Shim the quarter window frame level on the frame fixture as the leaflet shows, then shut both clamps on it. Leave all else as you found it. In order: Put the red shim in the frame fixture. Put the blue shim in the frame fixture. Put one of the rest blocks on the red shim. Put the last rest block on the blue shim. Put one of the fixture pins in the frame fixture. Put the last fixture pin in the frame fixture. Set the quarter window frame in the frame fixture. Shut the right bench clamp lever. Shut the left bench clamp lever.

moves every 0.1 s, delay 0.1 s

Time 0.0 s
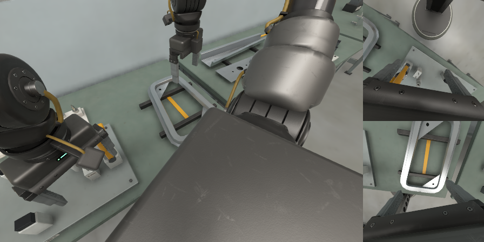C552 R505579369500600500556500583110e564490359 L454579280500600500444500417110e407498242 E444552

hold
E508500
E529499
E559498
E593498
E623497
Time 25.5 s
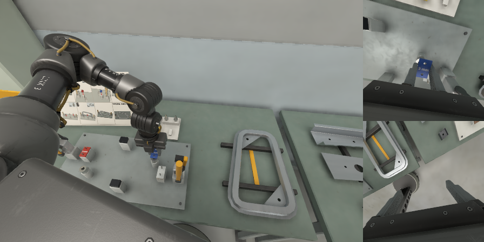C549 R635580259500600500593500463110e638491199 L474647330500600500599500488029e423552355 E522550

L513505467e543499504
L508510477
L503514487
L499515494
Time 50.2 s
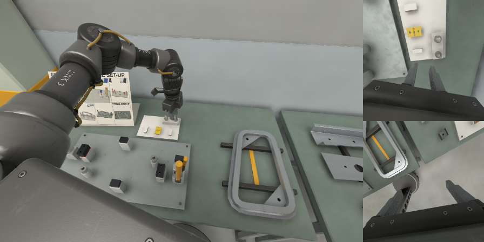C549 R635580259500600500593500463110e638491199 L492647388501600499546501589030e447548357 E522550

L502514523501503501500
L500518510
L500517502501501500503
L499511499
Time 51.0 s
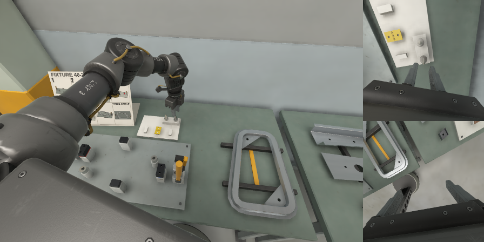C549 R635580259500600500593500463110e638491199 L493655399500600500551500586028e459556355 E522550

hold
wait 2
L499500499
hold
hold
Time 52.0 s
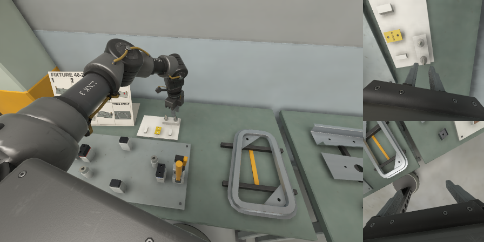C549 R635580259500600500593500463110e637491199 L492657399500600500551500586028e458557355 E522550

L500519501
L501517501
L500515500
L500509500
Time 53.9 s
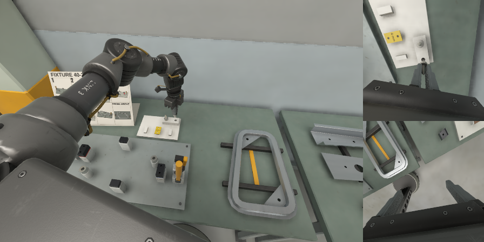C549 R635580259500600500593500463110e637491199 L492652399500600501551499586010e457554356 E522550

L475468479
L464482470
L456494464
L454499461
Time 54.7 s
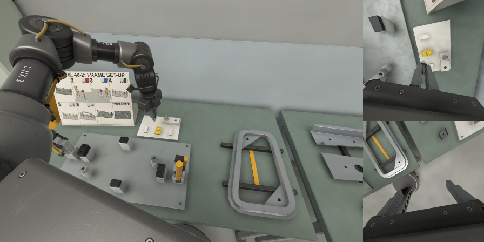C549 R635580259500600500593500463110e638490199 L465637376500600501551499586010e416541352 E522550

L453502461
L451502463
L454502465
L457502465e456503470
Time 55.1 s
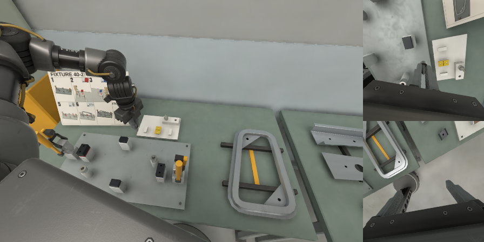C549 R635580259500600500593500463110e637490199 L446637360500600501551499586010e395542343 E522550

L458501465e458504467
L457500465e456507461
L455500463e456510455
L454499462
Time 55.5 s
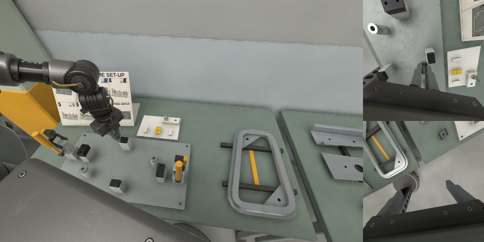C549 R635580259500600500593500463110e637490199 L429638346500600500551500586010e376544329 E522550

L456498462
L457499462
L459499463
L461500465e474512439
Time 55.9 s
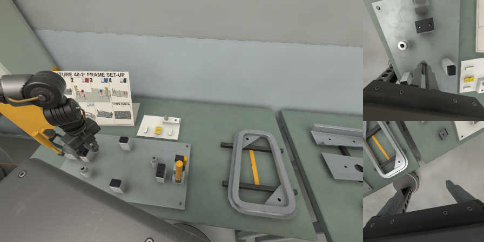C549 R635580259500600500593500463110e638490199 L411638331500600500551500586010e360551306 E522550

L469505474e483502454
L477511483e492495473
L489515494e497494491
L497515499
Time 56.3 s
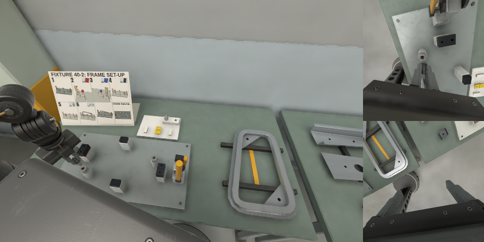C549 R635580259500600500593500463110e638490200 L398640320500600500551500586010e352553286 E522550

L500510500
hold
hold
L500500500
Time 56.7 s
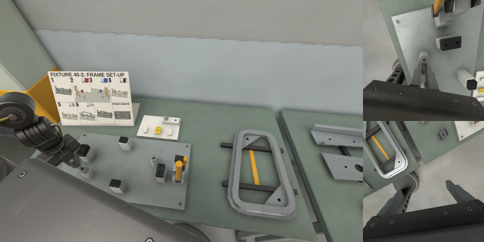C549 R635580259500600500593500463110e637490199 L397644319500600500551500586010e352552286 E522550

hold
hold
L501500501
L502502501
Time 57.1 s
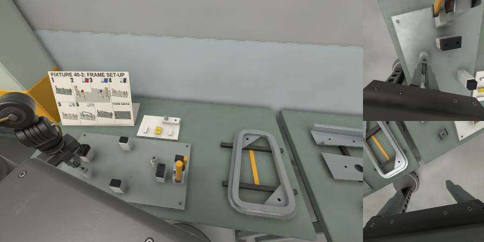C549 R635580259500600500593500463110e637490199 L397644319500600500551500586010e352552286 E522550

L502504501
L501505501
L501506501
L500506501
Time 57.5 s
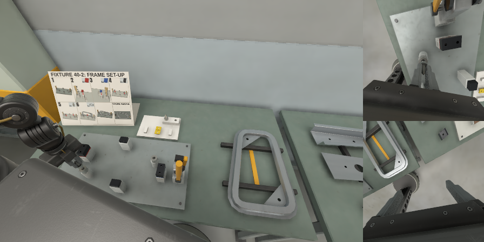C549 R635580259500600500593500463110e637490199 L397646319500600500551500586010e352552288 E522550

L500505500
L501505501
L501505501
L501505501500500500500
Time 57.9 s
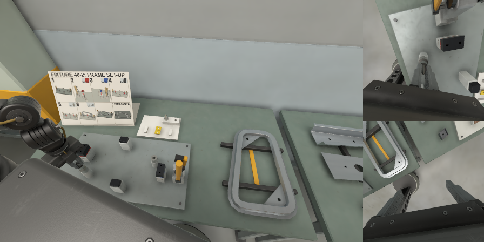C549 R635580259500600500593500463110e637490199 L397648320500600500551500586010e353552289 E522550

L501505501
L501505501
L501505501
L501505501
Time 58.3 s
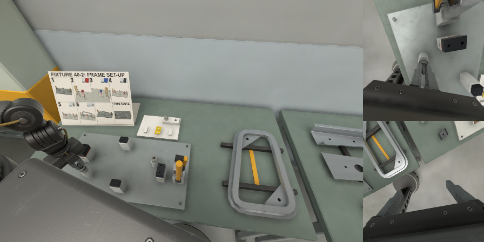C549 R635580259500600500593500463110e638490199 L397650319499600499551501586010e353552291 E522550

L501504501
hold
hold
hold
L500500501500500500500
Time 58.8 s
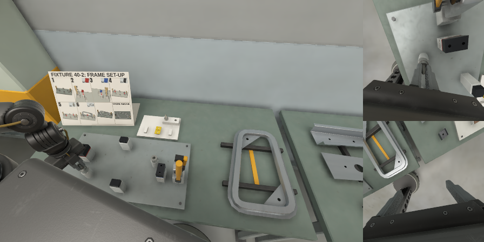C549 R635580259500600500593500463110e637490199 L397651320499600500551501586010e353552291 E522550

hold
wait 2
L500500500500500500500
hold
hold
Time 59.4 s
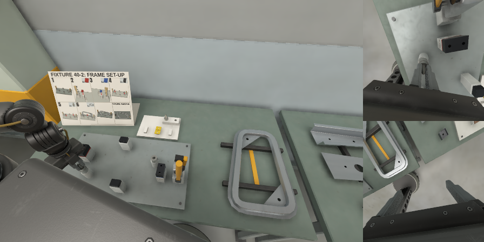C549 R635580259500600500593500463110e637490199 L397651319499600499551501586010e353552291 E522550

hold
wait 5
L500500500500500500515
L500500500500500500511
hold
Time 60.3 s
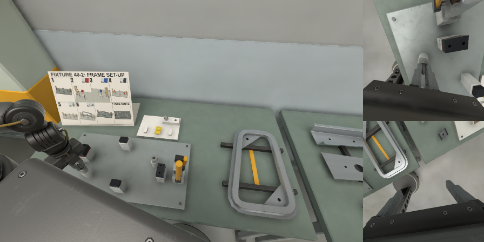C549 R635580259500600500593500463110e637490199 L397651319499600499551501586016e353552291 E522550

hold
hold
hold
L500495500
L501486500501501499500
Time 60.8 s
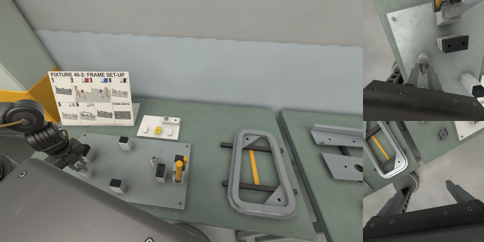C549 R635580259500600500593500463110e637490199 L397651319499600499551501586021e353552291 E522550

L506478505501503499500
L516475515500507500500
L527479526500509500500
L535488534499510500500
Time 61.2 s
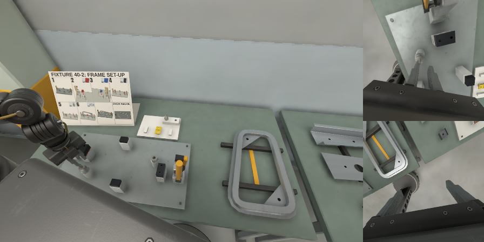C549 R635580259500600500593500463110e638490200 L402643324500600500556500583021e354552292 E522550

L539496539499510500505
L540501541500511500500
L540502541500511500500
L540503540500510500500e538497550
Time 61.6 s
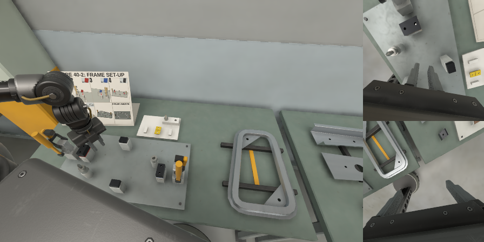C549 R635580259500600500593500463110e637490199 L417641339500600500568500573027e364552313 E522550

L541502540501510500500
L541501541501511500500
L540500540500511500500
L540499541500510500500
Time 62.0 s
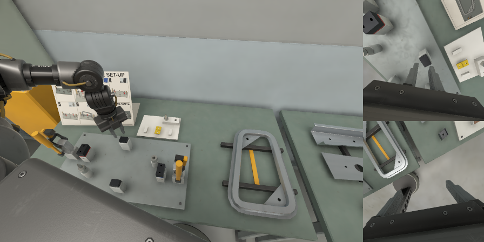C549 R635580259500600500593500463110e637490199 L433642355500600500578500562026e380551332 E522550

L541499541501510500503e546494532
L541499539501511499500e546488528
L541498539501511499497
L540498538500510500500
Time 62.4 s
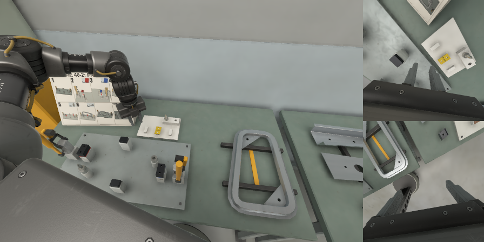C549 R635580259500600500593500463110e638491199 L450642372500600500587500550029e398549345 E522550

L540499538500510500500
L540500539501511500500
L537501539501511500500
L535501538501510500500
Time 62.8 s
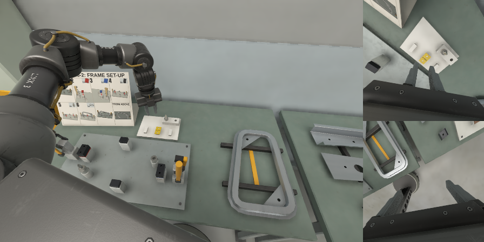C549 R635581259500600500593500463110e638491199 L466642388500600499593500536027e419549353 E522550

L529503532501508500500
L523510523501507500504
L515517514
L506522506
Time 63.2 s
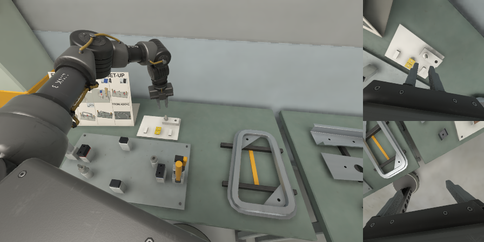C549 R635581259500600500593500463110e637491199 L477644400500600499597500526027e439551357 E522550

L501523502500500500497
L499522500
L500517499
L500509499
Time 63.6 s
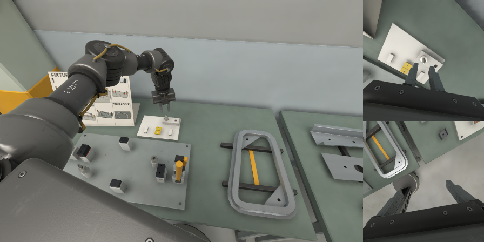C549 R635580259500600500593500463110e638491199 L479654400500600499597500525028e446558356 E522550

L500502500
hold
hold
hold
hold
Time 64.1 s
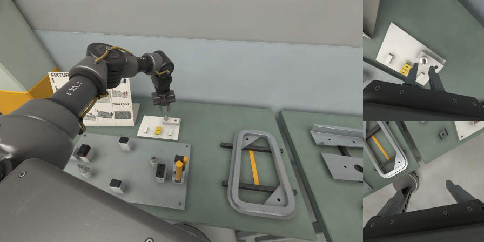C549 R635581259500600500593500463110e638491199 L479655400500600499597500525028e446559356 E522550

L501509500501501500500
L502518500
L501522499
L500519500
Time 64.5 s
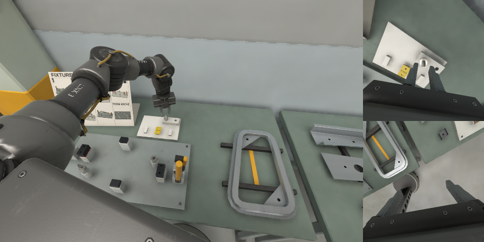C549 R635581259500600500593500463110e638491199 L479658400500600500597500525028e446562356 E522550

L499517500
L499515500
L499509500
hold
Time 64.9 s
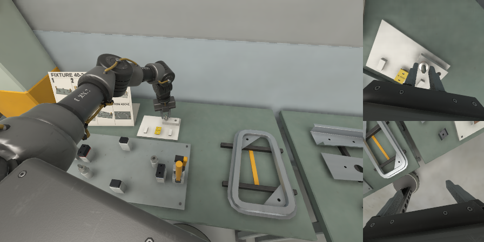C549 R635581259500600500593500463110e638491199 L479666400500600500597500525028e449567355 E522550

hold
L501500500500500500472
hold
L500500499
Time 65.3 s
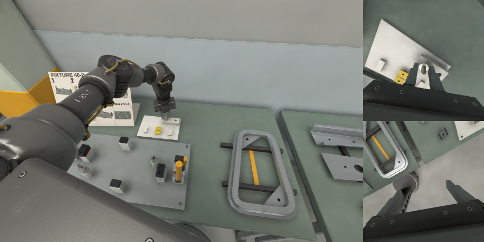C549 R635581259500600500593500463110e638491199 L479667400500600500597500525019e449567355 E522550

hold
L500498500
L500488501
L500476501
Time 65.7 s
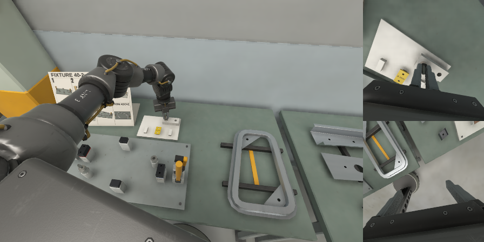C549 R635581259500600500593500463110e638491199 L479666400500600500597500525010e449567355 E522550

L499463502e487471504
L498456501e486467503
L498452496500500500500e482466502
L498453489e478468502
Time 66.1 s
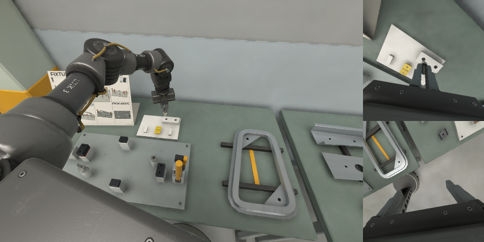C549 R635580259500600500593500463110e637491199 L478650401500600501597500525010e445557356 E522550

L497465473e469474500
L496478459e465482497
L495491450
L495498448
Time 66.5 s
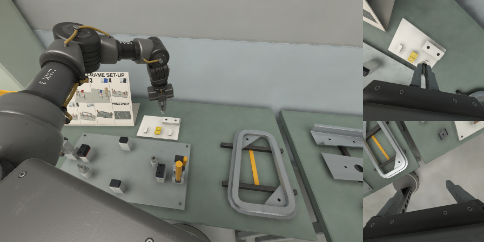C549 R635580259500600500593500463110e637490199 L477638389500600501597500525010e433546356 E522550

L495500447e475492496
L493501445e480491495
Re500500500 L493501445e482495496
L492503445e484503497
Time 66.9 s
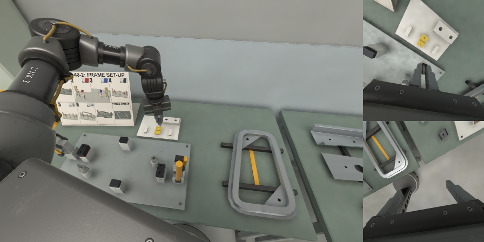C549 R635579259500600500593500463110e637489199 L475637367500600502597499525010e422542354 E522550

L493501446e489502498
L491503446e492504499
L493501448e500502500
L495500452
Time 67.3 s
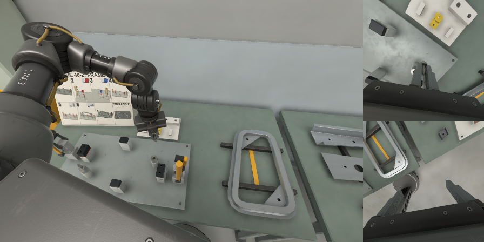C549 R635581259500600500593500463110e638491199 L472639345500600501597499525010e417546353 E522550

L496506464
L498510477499500500500
L499515490
L500514497
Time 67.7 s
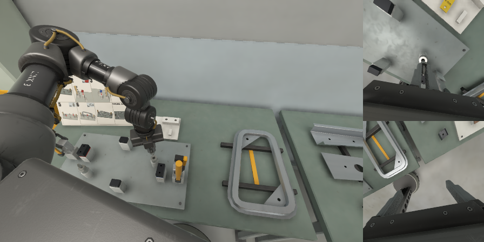C549 R635580259500600500593500463110e637490199 L470641333500600501597500525010e419547354 E522550

L500508500
L500503500
hold
hold
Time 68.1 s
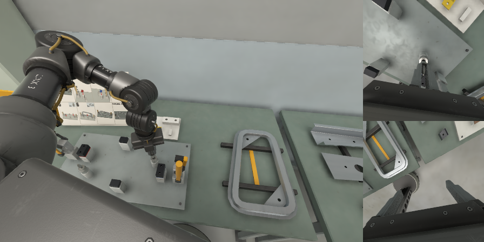C549 R635580259500600500593500463110e637490199 L471644332500600500597500525010e420550354 E522550

hold
L500501500
L500503500
L500505499
L500505499
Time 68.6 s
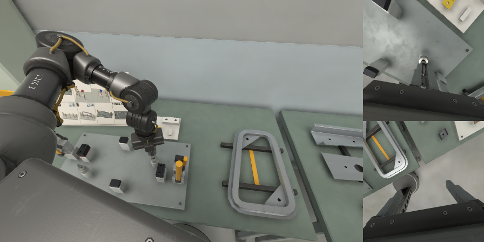C549 R635580259500600500593500463110e637490199 L471645332500600500597500525010e420551354 E522550

L500505499
L500505500
L500506500
L500505500
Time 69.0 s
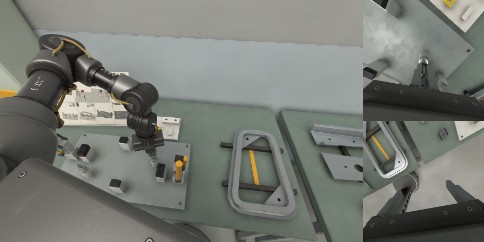C549 R635580259500600500593500463110e637490199 L471647332500600500597500525010e420553354 E522550

L500505499
L500505499
L500505499
L500505500
